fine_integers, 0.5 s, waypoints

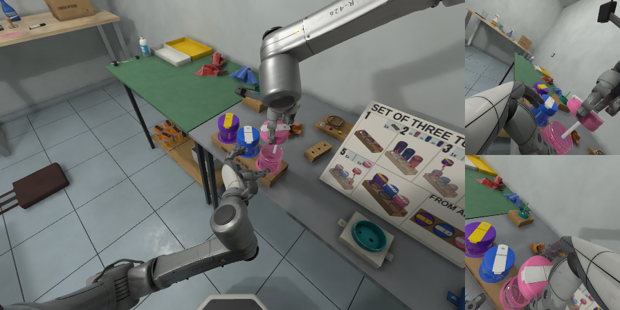R 584 -133 208, 0 0 -100, 86 -51 0, 76, tips 11 5 134, 26 97 135, 8 97 136, -11 47 60. L 520 -67 144, 67 -68 -29, -72 -70 0, 85, tips 10 0 134, 26 -102 136, 7 -101 136, -11 -43 71. Base. Camera 133 -1 607, 66 0 -75, 0 -100 0
58362,-13268,20837,-27274,-15526,12,7552,1121,540,13366,2623,9731,13532,794,9693,13554,-1069,4672,6021,51971,-6669,14351,20393,-8591,15069,8520,1032,-23,13415,2567,-10177,13551,697,-10150,13553,-1057,-4320,7126,0,0,0

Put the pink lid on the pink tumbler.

58346,-13218,16717,-27277,-15526,-8,6102,1121,3039,13166,2438,8338,13530,694,8393,13454,-1068,4610,6032,53439,-8261,9514,20379,-8610,15050,8505,1014,-35,13415,2565,-10191,13549,693,-10220,13550,-1055,-4328,7103,-4,-13,5
